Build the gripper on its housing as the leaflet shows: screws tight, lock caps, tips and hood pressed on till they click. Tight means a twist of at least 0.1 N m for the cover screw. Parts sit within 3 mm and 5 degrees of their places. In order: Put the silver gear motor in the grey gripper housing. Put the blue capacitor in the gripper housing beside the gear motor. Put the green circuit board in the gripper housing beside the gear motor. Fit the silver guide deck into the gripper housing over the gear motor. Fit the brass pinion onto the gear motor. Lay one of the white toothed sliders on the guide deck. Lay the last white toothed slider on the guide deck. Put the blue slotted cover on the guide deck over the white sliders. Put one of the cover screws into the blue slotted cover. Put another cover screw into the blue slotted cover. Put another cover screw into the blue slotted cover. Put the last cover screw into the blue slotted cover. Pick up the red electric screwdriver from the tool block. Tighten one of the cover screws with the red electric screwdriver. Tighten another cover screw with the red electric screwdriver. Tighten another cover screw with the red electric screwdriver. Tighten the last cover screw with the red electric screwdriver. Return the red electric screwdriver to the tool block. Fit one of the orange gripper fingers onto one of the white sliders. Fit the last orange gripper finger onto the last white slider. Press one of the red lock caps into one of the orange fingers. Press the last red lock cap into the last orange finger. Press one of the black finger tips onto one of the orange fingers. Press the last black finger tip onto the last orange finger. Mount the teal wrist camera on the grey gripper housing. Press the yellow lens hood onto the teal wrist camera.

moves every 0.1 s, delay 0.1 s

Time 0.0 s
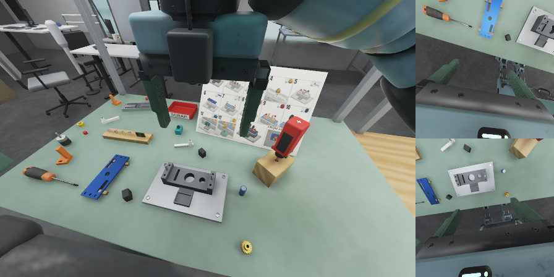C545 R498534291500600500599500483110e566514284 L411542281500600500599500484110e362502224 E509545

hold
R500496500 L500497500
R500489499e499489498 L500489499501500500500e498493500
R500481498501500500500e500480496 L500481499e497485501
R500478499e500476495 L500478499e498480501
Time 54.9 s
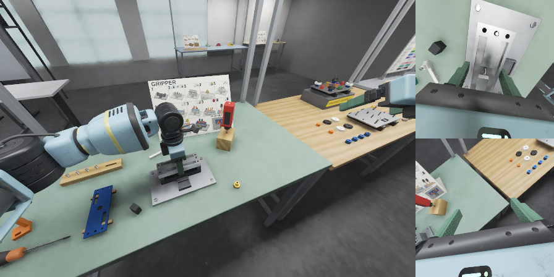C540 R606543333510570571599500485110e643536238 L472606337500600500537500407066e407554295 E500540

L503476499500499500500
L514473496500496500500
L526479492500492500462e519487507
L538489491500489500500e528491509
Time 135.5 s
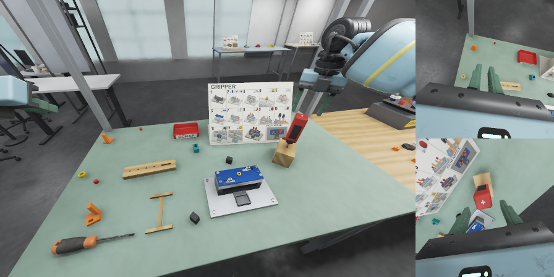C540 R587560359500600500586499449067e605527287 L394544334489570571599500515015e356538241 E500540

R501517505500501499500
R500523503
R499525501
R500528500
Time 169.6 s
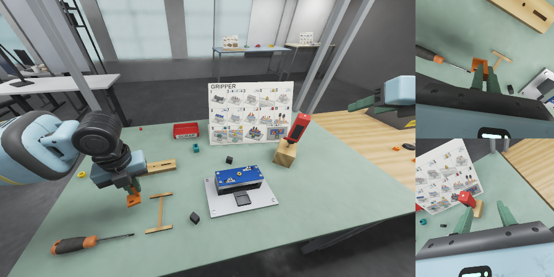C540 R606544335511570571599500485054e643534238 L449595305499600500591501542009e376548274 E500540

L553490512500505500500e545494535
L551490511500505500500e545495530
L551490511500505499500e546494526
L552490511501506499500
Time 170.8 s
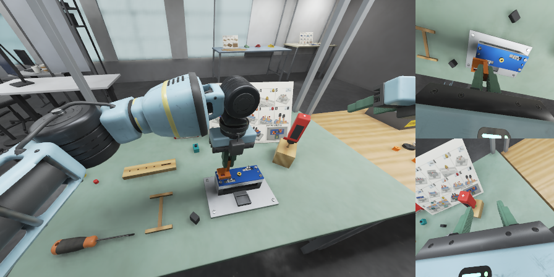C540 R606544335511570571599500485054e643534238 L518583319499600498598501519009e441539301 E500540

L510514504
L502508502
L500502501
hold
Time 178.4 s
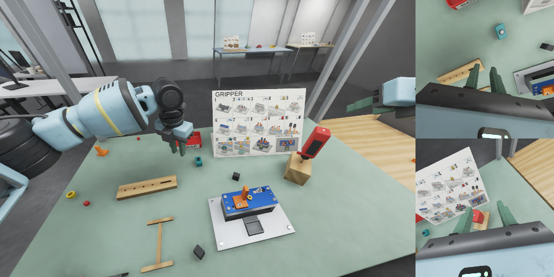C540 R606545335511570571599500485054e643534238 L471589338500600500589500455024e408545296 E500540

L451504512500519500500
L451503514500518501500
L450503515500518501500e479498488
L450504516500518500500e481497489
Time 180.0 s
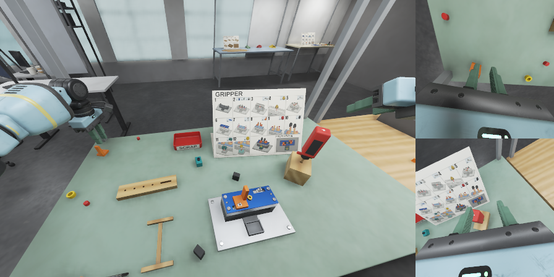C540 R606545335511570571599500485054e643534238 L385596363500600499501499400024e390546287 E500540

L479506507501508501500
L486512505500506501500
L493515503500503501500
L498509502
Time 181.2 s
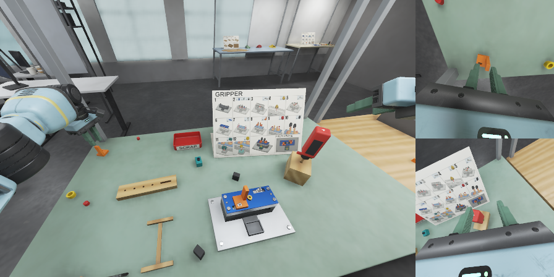C540 R606545335511570571599500485054e643534238 L376602366500600500488500401024e403546294 E500540

L497506498e487504494
L496513495e477508490
L496519495
L498520498
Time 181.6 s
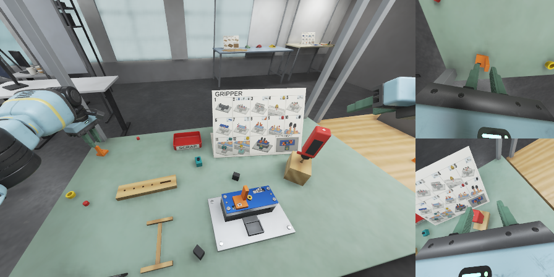C540 R606545335511570571599500485054e643534238 L375604365500600499488499401024e398548292 E500540

L500521499
L501517500
L500510500
hold
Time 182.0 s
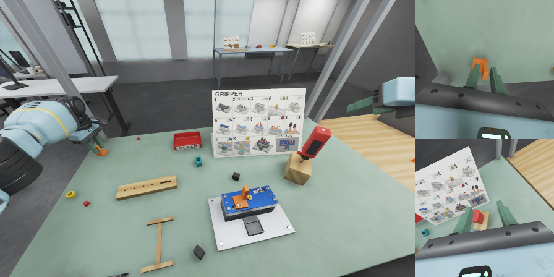C540 R606545335511570571599500485054e643534238 L374613364500600500488500401024e398552291 E500540

hold
L500500500500500500476
hold
hold
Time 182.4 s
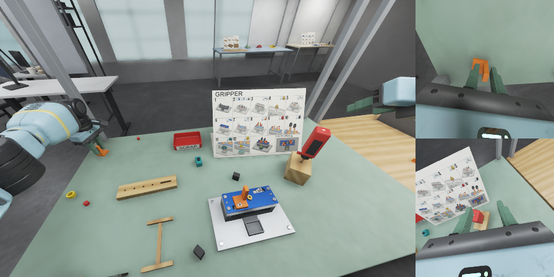C540 R606545335511570571599500485054e643534238 L374614365500600500488500401022e399552292 E500540

hold
L500498500
L500488500
L499478501
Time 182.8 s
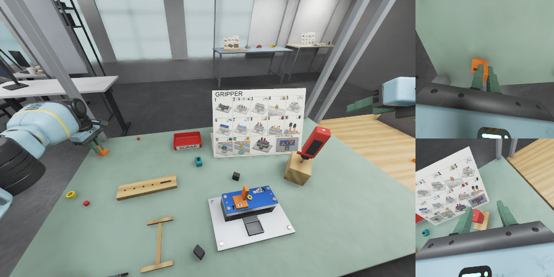C540 R606545335511570571599500485054e643534238 L375613365500600500488500401009e399552292 E500540

L500475501
L501478500
L500487500
L500495500
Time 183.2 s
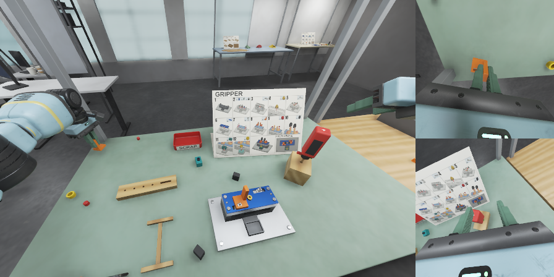C540 R606545335511570571599500485054e643534238 L374604365500600500488500401009e397548291 E500540

hold
hold
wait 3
L499501499
hold
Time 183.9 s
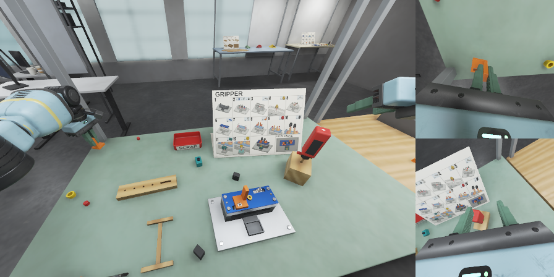C540 R606545335511570571599500485054e643534238 L375603365500600500488500401009e397547291 E500540

hold
hold
L509498497500502500500
L518496494500504500500
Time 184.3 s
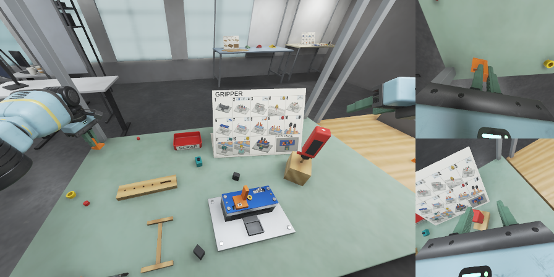C540 R606545335511570571599500485054e643534238 L374603365500600500488500401009e396547291 E500540

L525495490500506500500
L536493487500508499500e477498484
L543492484500509499500
L545491482499510500500
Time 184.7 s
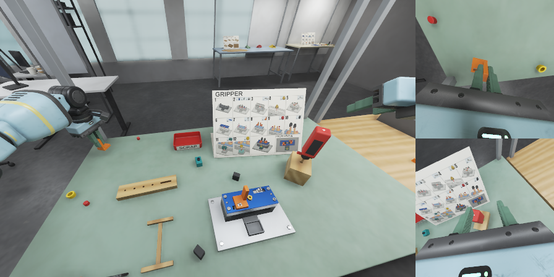C540 R606545335511570571599500485054e643534238 L386601361499600500479500402009e385547283 E500540

L547490482499511500500
L549491483499511499500
L550492482499511499500e501497501
L550491481500511500500e503495503
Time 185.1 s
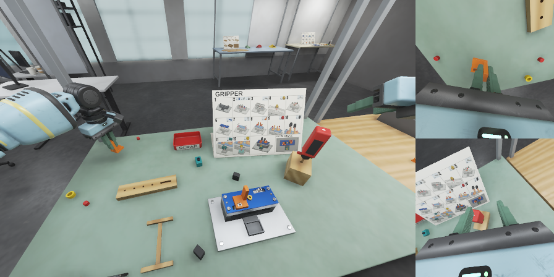C540 R606545335511570571599500485054e643534238 L406596353499600500464500407009e381547280 E500540

L550490481500511500500e506496505
L550491481499511500500e509497507
L550491481499511499500e512497510
L550490481500511500500e515497512
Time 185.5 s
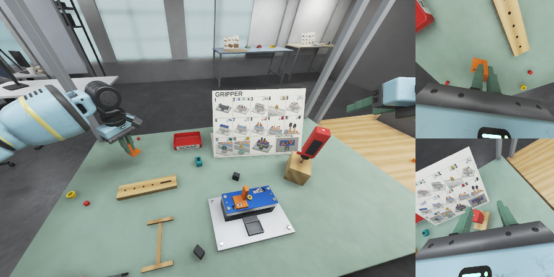C540 R606545335511570571599500485054e643534239 L428593345499600500449499414009e384546282 E500540

L550489482500511500500e518496513
L548489483500511500500e520495514
L547490483499511500500e522495514
L548491482499511500500e524496514
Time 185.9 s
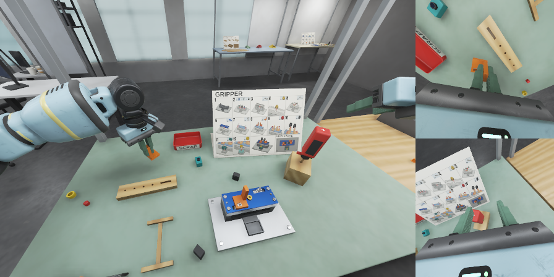C540 R606545335511570571599500485054e643534238 L450588336499600500435499424009e391543288 E500540

L550490483500511499500e529495515
L550491482500511500500e532494515
L551490481500511500500
L550491481500511500500
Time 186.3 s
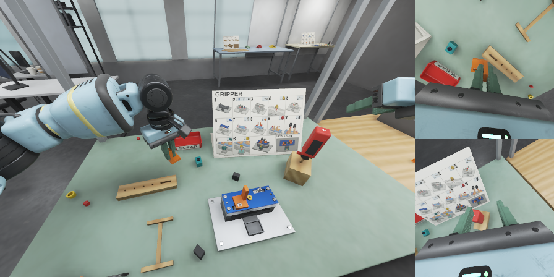C540 R606545335511570571599500485054e643534238 L471584328499600500423499436009e404541294 E500540

L549490482500511500500
L549490482500511500500
L550490482500511499500e542491507
L549491483500511499500e544490505
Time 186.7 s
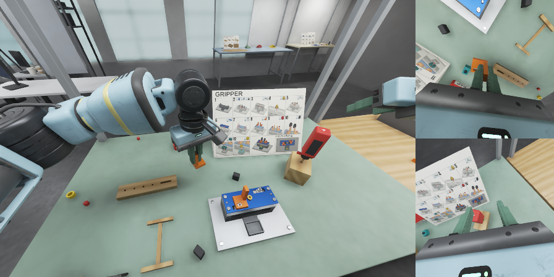C540 R606545335511570571599500485054e643534238 L493580320498600500413498450009e421539300 E500540

L548491483500511500500e544492502
L548492483500511500500e546494500
L548491482500511499500e546493497
L549494481500511500500e546493493
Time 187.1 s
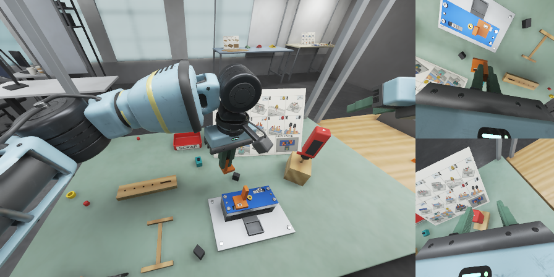C540 R606545335511570571599500485054e643534238 L515576312498600500406498465009e441535300 E500540

L546498482501511500500
L536516486500509500500
L524530492500505499500
L513531497500502499500
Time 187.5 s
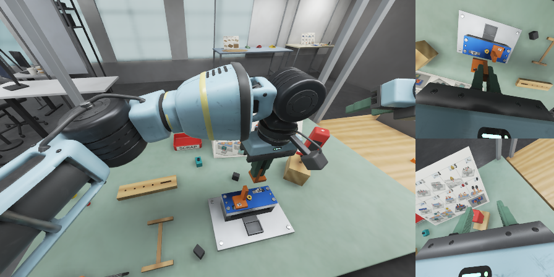C540 R606546336511570571599500485054e643534239 L534578305498600500402498480009e459535298 E500540

L504525499
L500513500
L500504500
hold
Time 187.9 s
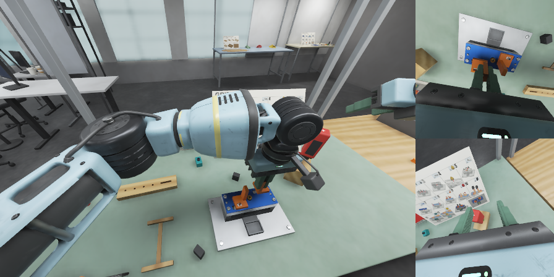C540 R606546336511570571599500485054e643534238 L537588304498600500402498482009e462541297 E500540

hold
L500501498
L499502496
L499503497500501501500
L499504499
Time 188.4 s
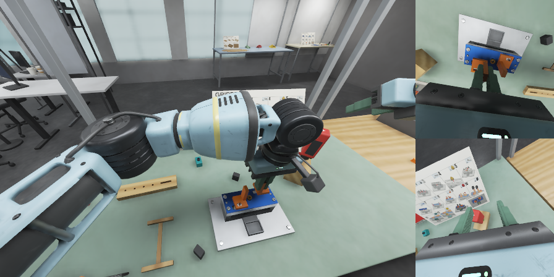C540 R606546336511570571599500485054e643534239 L537589303498600501402499482009e462542297 E500540

L500505500499500500500
L500505501
L499505501
L499506500
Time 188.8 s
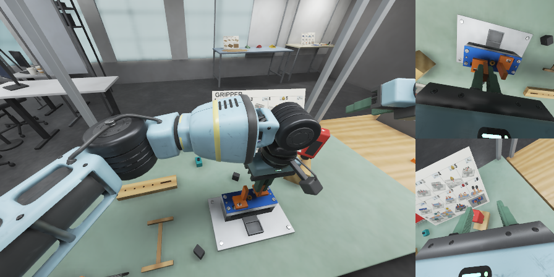C540 R606546336511570571599500485054e643534238 L537591303498600500402498483009e462543297 E500540

L500506500
L500504500
L500503500
hold
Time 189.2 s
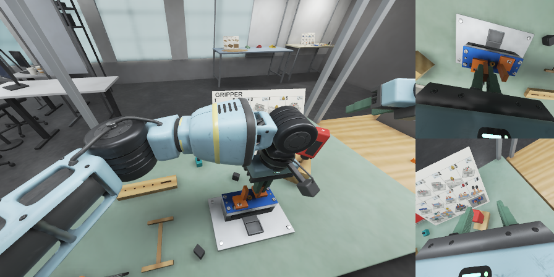C540 R606546336511570571599500485054e643534239 L537592303498600500402498483009e461544298 E500540

hold
L501503499
L502503497
L502504497
L502503498
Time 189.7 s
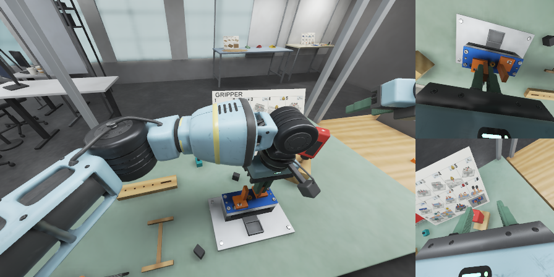C540 R606546336511570571599500485054e643534239 L537593303498600500402498482009e462544298 E500540

L501500499
L499499501
hold
hold
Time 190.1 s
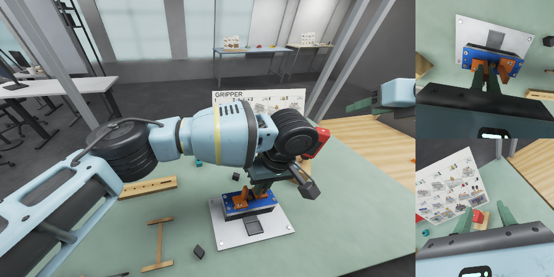C540 R606546336511570571599500485054e643534239 L537593303498600500402498483009e462544297 E500540

hold
Re500505502 L500503501e501506502
L500506501
hold
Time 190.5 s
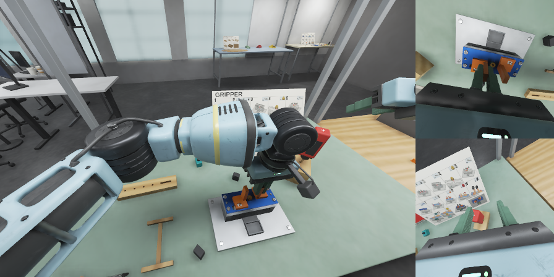C540 R606545335511570571599500485054e643534238 L537593303498600500402498483009e462544297 E500540

L500501500500500500514
L500502500500500500508
hold
hold
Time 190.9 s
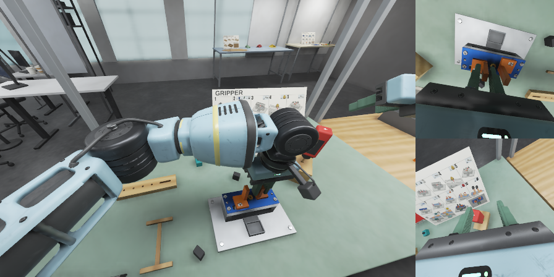C540 R606543335511570571599500485054e643533238 L537593302498600500402498483017e462544297 E500540

hold
hold
L500487499
L500474499
L499463499e502477498
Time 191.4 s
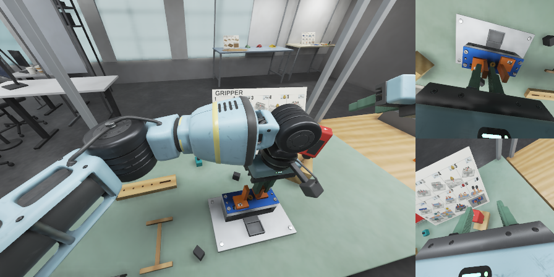C540 R606544335511570571599500485054e643534238 L537589302498600500402498483017e462543297 E500540

L495459500499499501512e497467498
L478470503500495500500e479471503
L459487506500491500500
L449497508500489500500
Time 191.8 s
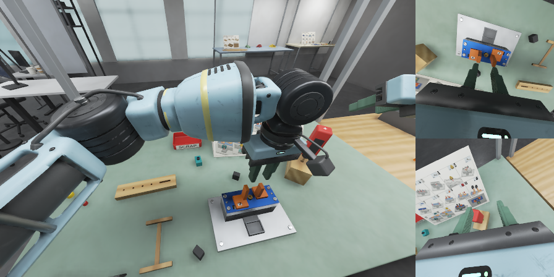C540 R606543335511570571599500485054e642534238 L530575303498600500403498478029e457532297 E500540

L447508506499489500500
L449509506499489500500
L449510507500489500500e450507500
L448510507500488500500e449505496
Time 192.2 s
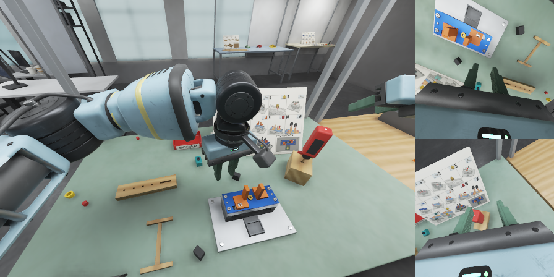C540 R606544335511570571599500485054e643534238 L508578306498600499408498462029e436534300 E500540

L448508506499488500500e449505492
L448507507499489500500
L449508508500489501500
L450508508500489501500
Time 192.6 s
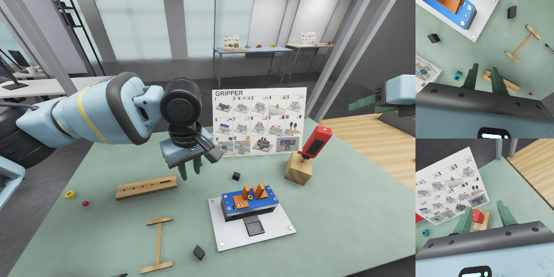C540 R606544335511570571599500485054e643534238 L485582309499600499416499446029e413537297 E500540

L450508507500489500500
L449508507500489500500e456504477
L449509507500489500500
L449509507500488501500
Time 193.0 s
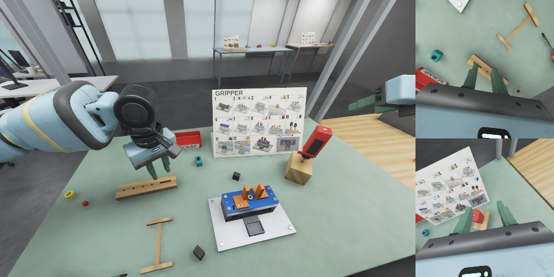C540 R606544335511570571599500485054e643534238 L463585312500600499426499432029e393540289 E500540

L449509507500488501500
L449509507500489500500
L448509507500489500500
L449509507500489500500e475501471
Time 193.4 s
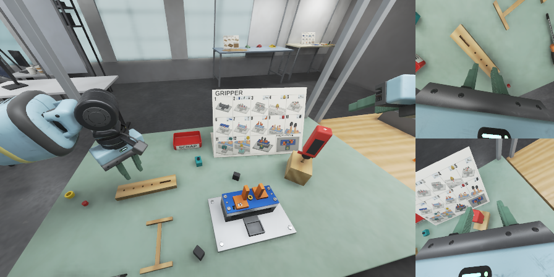C540 R606544335511570571599500485054e643534238 L440589316500600499439499420029e377543276 E500540

L451509507500489500500
L450509507500488501500
L449509507500488501500
L449508508501489500500
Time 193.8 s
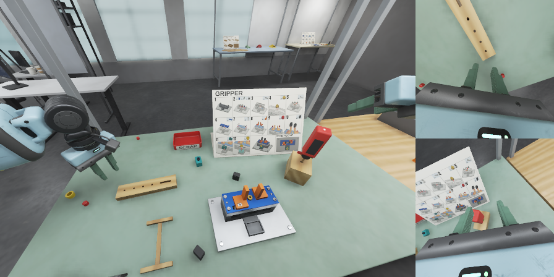C540 R606544335511570571599500485054e643534238 L417594319500600498455498411029e367545264 E500540

L449509509501489500500
L449510507500489500500
L449508506500489500500
L449507506501489501500
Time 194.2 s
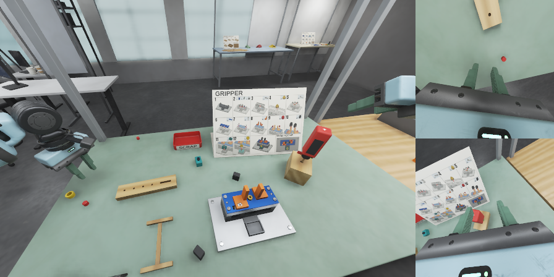C540 R606544335511570571599500485054e643534238 L395597322500600499470499405029e362547254 E500540

L448508507501488501500e495498490
L450509508500488500500e497498493
L451509508500489500500
L461507506500492501500
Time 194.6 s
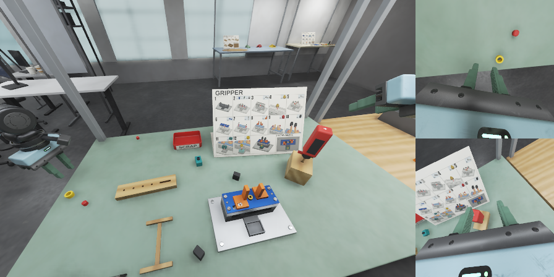C540 R606543335511570571599500485054e643534238 L373600325501600499487499401029e359546249 E500540

L472505504500494501500
L486502503
hold
hold
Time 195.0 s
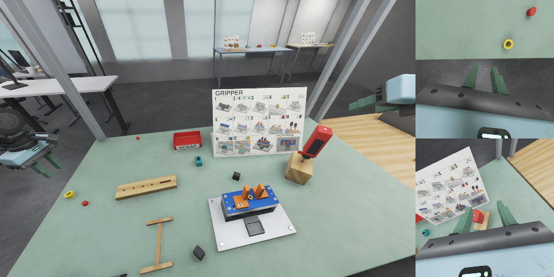C540 R606543335511570571599500485054e643533238 L362602327500600499495499400029e360547250 E500540

hold
B500500499
B500500492
B502500478
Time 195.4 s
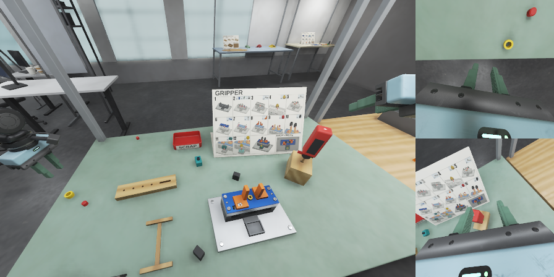C540 R606544335511570571599500485054e643534238 L362602327500600499495499400029e360547250 E500540

B503501461
B505501448
B505501438
B506501433
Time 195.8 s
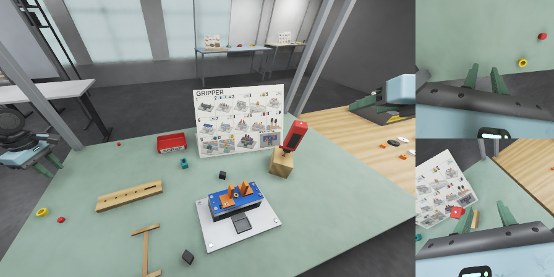C540 R606543335511570571599500485054e642534241 L363602327500600499494499400029e359547246 E500540

B506502431
B505502435
B505501441
B504501451
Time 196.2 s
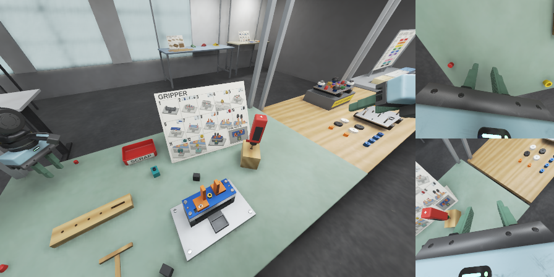C540 R606543335511570571599500485054e642534241 L363602327500600499495499400029e359547246 E500540

B503501464
B502500480
hold
hold
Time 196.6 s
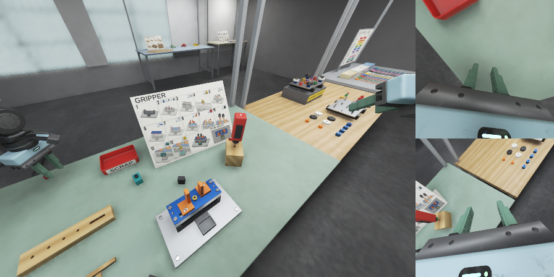C540 R606543335510570571599500485054e643534238 L362602327500600499495499400029e360547250 E500540

hold
hold
L500500500
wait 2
L490501502500498500500
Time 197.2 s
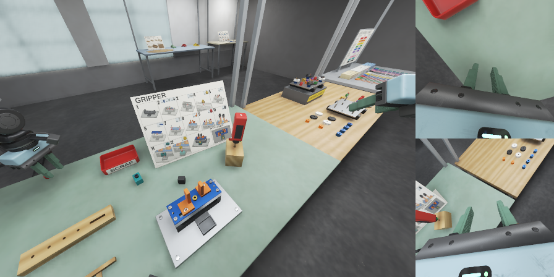C540 R606544335511570571599500485054e643534238 L362602327500600499495499400029e360547250 E500540

L478502505500495500500
L467502509500492500500
L459503511500490500500
L457504511500490500500
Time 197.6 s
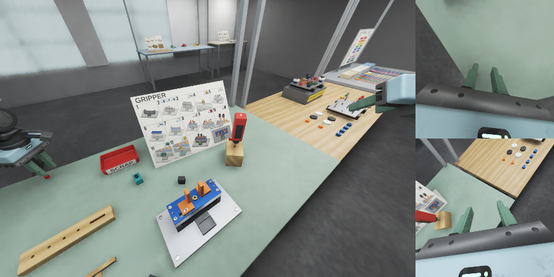C540 R606543335511570571599500485054e643534238 L351603330500600499504499400029e361547253 E500540

L459506510500491501500
L472511507501494501500
L487515503
L495511501500499501500
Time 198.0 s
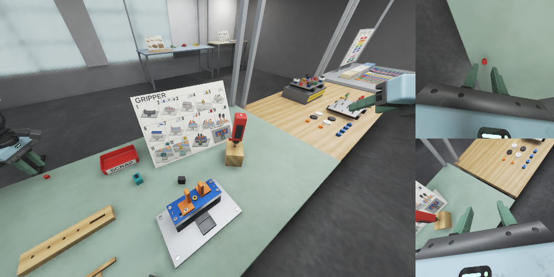C540 R606544335511570571599500485054e643533238 L337607333501600499515499401029e366549261 E500540

hold
hold
hold
L501510499
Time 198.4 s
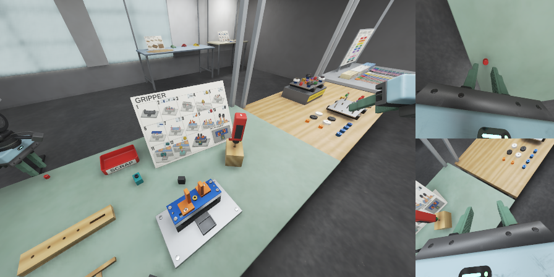C540 R606544335511570571599500485054e643533238 L337609333500600499515499401029e366550262 E500540

L502520499
L501524499
L500521500
L500512500
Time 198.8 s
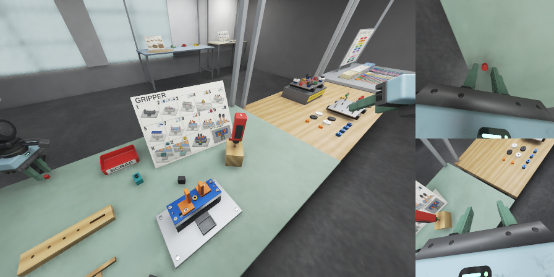C540 R606544335511570571599500485054e643534238 L337617333500600499515499401029e367553262 E500540

L501504500
hold
hold
L500500500500500500471
